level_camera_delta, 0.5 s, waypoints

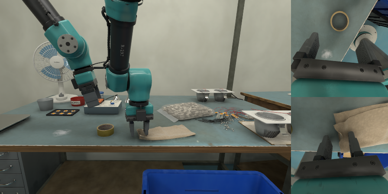R -23 253 517, 0 100 0, 97 0 22, 41. L -188 140 539, 25 97 6, 22 0 -98, 90. Camera 277, 0 23 97, 100 -1 0

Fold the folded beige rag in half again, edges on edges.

R501477501500500500515
